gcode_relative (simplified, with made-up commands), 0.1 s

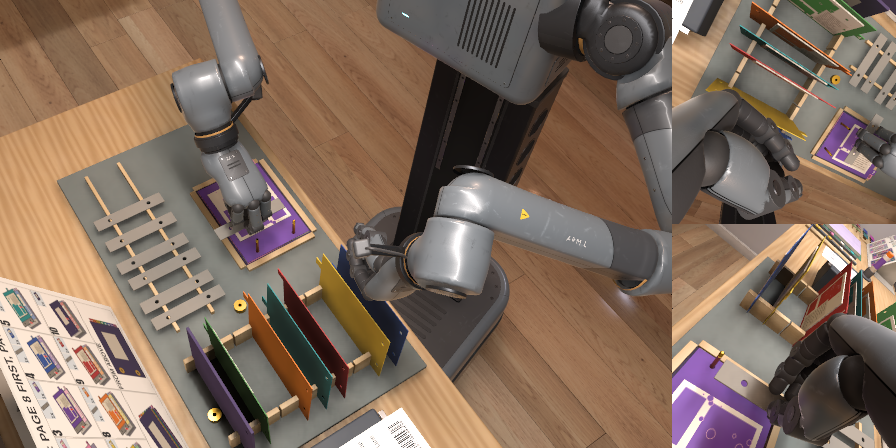R 414 -133 88, 0 0 -100, 31 95 0, 6, tips 17 37 122, 24 58 124, 6 61 125, -14 43 57. L 432 85 257, -50 -79 -36, -34 -20 92, 5, tips 17 -36 124, 24 -58 124, 6 -58 124, -14 -58 121. Camera 903 357 1091, -47 -31 -83, -63 77 6

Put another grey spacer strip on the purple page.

T1 G91 G1 X-4.1 Y8.2 Z-2.6 A0.0 B0.0 C0.0 S0.2
